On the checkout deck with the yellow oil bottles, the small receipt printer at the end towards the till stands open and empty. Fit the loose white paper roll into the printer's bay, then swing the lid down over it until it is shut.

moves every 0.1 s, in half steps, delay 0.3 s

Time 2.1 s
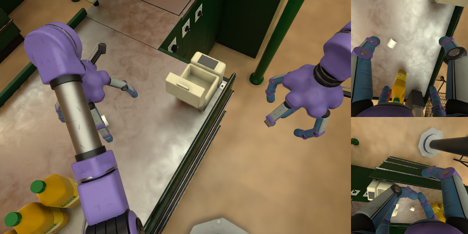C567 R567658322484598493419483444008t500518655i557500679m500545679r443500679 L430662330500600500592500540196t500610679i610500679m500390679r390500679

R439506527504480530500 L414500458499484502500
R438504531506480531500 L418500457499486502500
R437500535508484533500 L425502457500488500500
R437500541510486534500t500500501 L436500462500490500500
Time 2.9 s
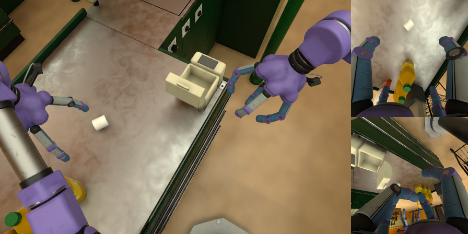C567 R543659334450586490449461423006t500519651i557500679m500545679r443500679 L399663314500600500583500556196t500610679i610500679m500390679r390500679

R492498508503500505500t500501498
Rt500501497
Rt500501497
hold
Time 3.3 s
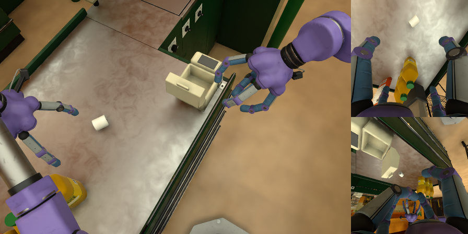C567 R536659340440580494455460420007t500518653i557500679m500545679r443500679 L394663311500600500581500558196t500610679i610500679m500390679r390500679

Rt500500499
R499500498
R495500495499498502500
R494500490497496503500t500500501
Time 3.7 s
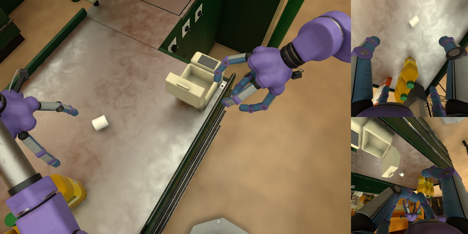C567 R536659340440580494456461420006t500519650i557500679m500545679r443500679 L394663311500600500581500558196t500610679i610500679m500390679r390500679

R493498488497494503500
R490496483496492505500t500500502
R487496478498490508500
R486496475496490507500t500499502
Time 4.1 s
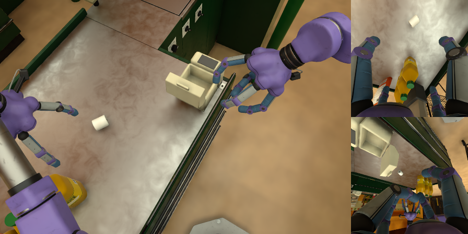C567 R535658338439578491458459419006t500519650i557500679m500545679r443500679 L394663311500600500581500558196t500610679i610500679m500390679r390500679

R484494475495490509500t500499502
R481492472495488511500
R482490468494486513500t500501498
R480488468494486513500t500501497
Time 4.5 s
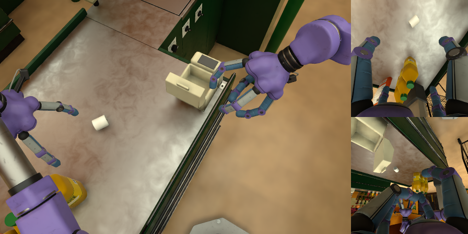C567 R531657333436575485467455417007t500518653i557500679m500545679r443500679 L394663311500600500581500558196t500610679i610500679m500390679r390500679

R478486467496486515500t500501497
R476484467495486517500t500500498
R476480467494486521500t500500499
R474478466494488521500
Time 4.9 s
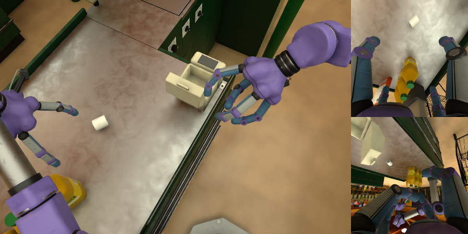C567 R527654326431568476480450416006t500519651i557500679m500545679r443500679 L394663311500600500581500558196t500610679i610500679m500390679r390500679

R473476468494488521500
R473474470496490524500t500500501
R472472472495492526500
R471470476497492526500t500500502
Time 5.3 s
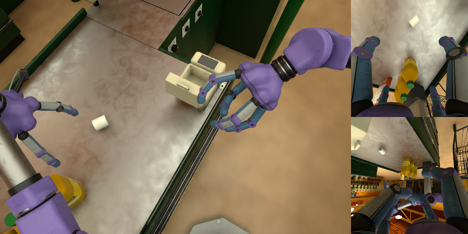C567 R521649318424556467495445417006t500519650i557500679m500545679r443500679 L395663311500600500581500558196t500610679i610500679m500390679r390500679

R470470480497494526500
R472470482499496527500t500499502
R475470487498500529500t500499502
R473468493498502529500
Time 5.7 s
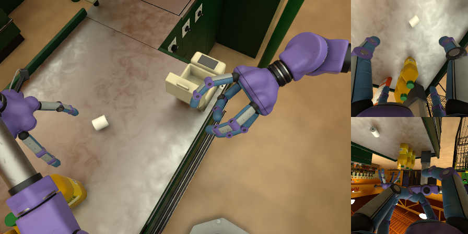C567 R514642312417539461512444418006t500519652i557500679m500545679r443500679 L394663311500600500581500558196t500610679i610500679m500390679r390500679

R473470499499504527500t500501498
R474472503501506525500t500501497
R476474506501510525500t500501497
R477476510502512523500t500500498
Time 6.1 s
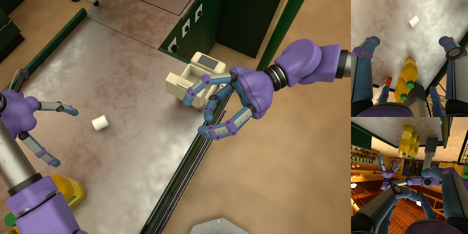C567 R509635311411525462520446418007t500519653i557500679m500545679r443500679 L394663311500600500581500558196t500610679i610500679m500390679r390500679

R479480515502514521500
R480484519503516519500
R481486524504516518500
R482490526505518514500t500500501
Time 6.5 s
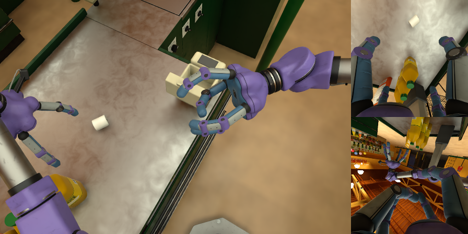C567 R504630313405510470522452415006t500519650i557500679m500545679r443500679 L394663311500600500581500558196t500610679i610500679m500390679r390500679

R486496529505520512500
R488500530506522510500t500500502
R490504530504522507500
R492508531505520505500t500499502
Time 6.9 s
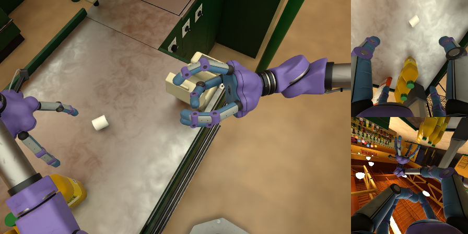C567 R500627320401500484515457411006t500519650i557500679m500545679r443500679 L394663311500600500581500558196t500610679i610500679m500390679r390500679

R493510533505520504500t500499502
R495512534506522502500
R496516530504522499500t500501498
R498520529505520497500t500501497
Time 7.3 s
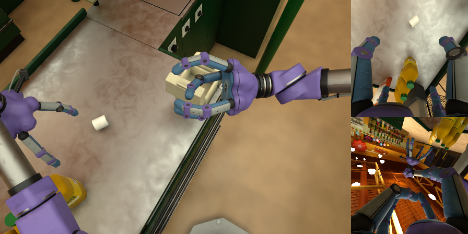C567 R498628327400497496505461408007t500518653i557500679m500545679r443500679 L394663311500600500581500558196t500610679i610500679m500390679r390500679

R501522527505518495500t500501497
R501522525504516495500
R502524523504516495500t500500499
R502526521504516493500
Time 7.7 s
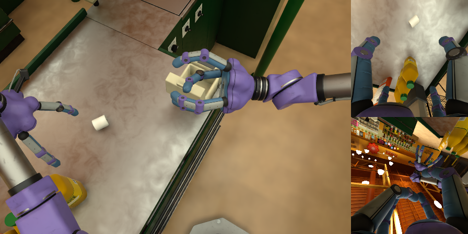C567 R498633334401498512490465407006t500519650i557500679m500545679r443500679 L394663311500600500581500558196t500610679i610500679m500390679r390500679

R503524519502514492500
R505522518502512492500t500500501
R504522516502512492500
R503520513502510492500t500500502
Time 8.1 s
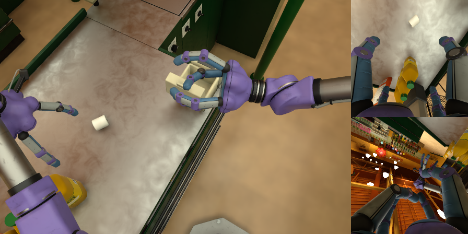C567 R498638338402502521480467408006t500519649i557500679m500545679r443500679 L394663311500600500581500558196t500610679i610500679m500390679r390500679

R503518511502508494500
R504518509502508494500t500499502
R504516507502506494500t500499502
R503512505501504496500
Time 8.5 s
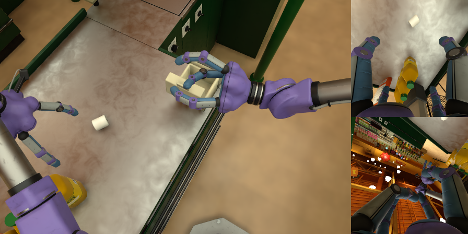C567 R499642342404506528472470409006t500519651i557500679m500545679r443500679 L394663311500600500581500558196t500610679i610500679m500390679r390500679

R503508505501504498500t500501498
R501506502t500501497
R500502500501502498500t500501497
Rt500500498
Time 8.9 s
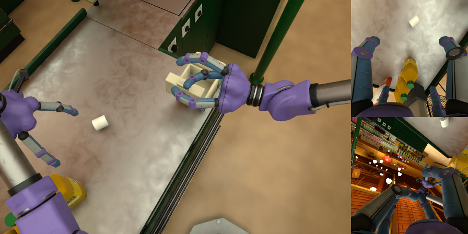C567 R500645343405509531468471410007t500519653i557500679m500545679r443500679 L394663311500600500581500558196t500610679i610500679m500390679r390500679

hold
hold
hold
Rt500500501
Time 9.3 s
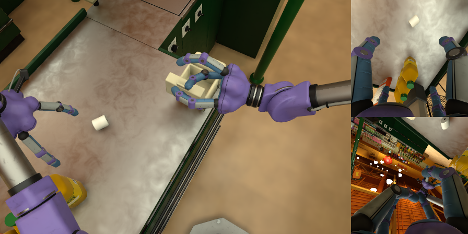C567 R500645343406510532467472410006t500519649i557500679m500545679r443500679 L394663311500600500581500558196t500610679i610500679m500390679r390500679

R501500502
Rt500500502
R503500503498500499500
R505500504496498499500t500499502
R509500506497498497500t500499502
R511500507497500497500
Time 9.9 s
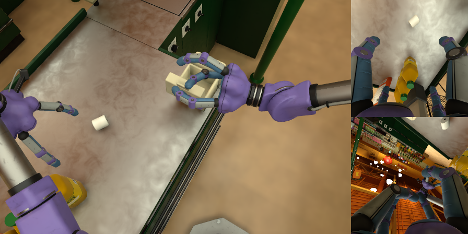C567 R501645344406510532467471410006t500519652i557500679m500545679r443500679 L394663311500600500581500558196t500610679i610500679m500390679r390500679

R511500507497500497500t500501498
R511502507494498498500t500501497
R512502509492498498500t500501497
R512502508493498496500
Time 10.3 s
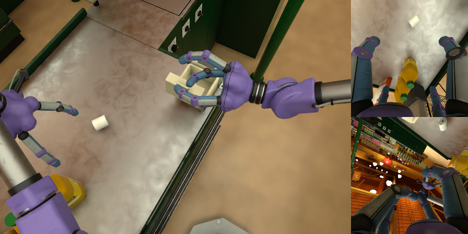C567 R502646345406512531467470411007t500518653i557500679m500545679r443500679 L394663311500600500581500558196t500610679i610500679m500390679r390500679

R513504506493498496500t500500499
R515506506493496496500
R515508506493496496500
R514508504493496496500t500500501
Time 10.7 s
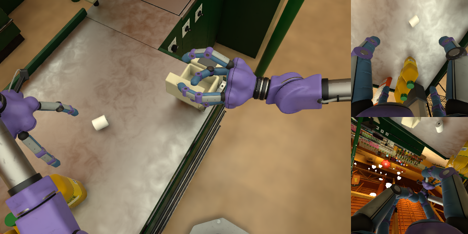C567 R505646346406516529467466412006t500520650i557500679m500545679r443500679 L394663311500600500581500558196t500610679i610500679m500390679r390500679

R512510501491496495500
R510510501491494495500t500500502
R511510499493494496500
R509510496492494498500t500499502
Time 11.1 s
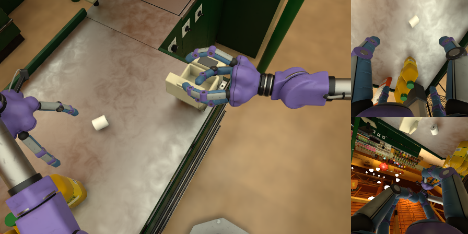C567 R508648347405520525469462413006t500519650i557500679m500545679r443500679 L394663311500600500581500558196t500610679i610500679m500390679r390500679

R508512494490494497500t500499503
R506514493493494496500t500499502
R504514493493494496500t500501498
R504512493493494496500t500501497
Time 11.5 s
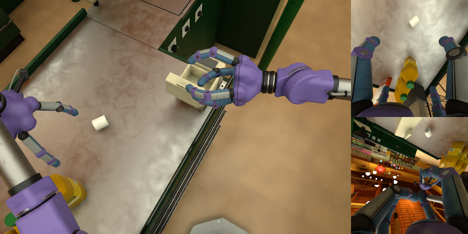C567 R510651346405524519472457414007t500519653i557500679m500545679r443500679 L394663311500600500581500558196t500610679i610500679m500390679r390500679

R502510492495492496500t500501497
R502510492495492496500t500500498
R500510492495494496500
R498510493497496497500
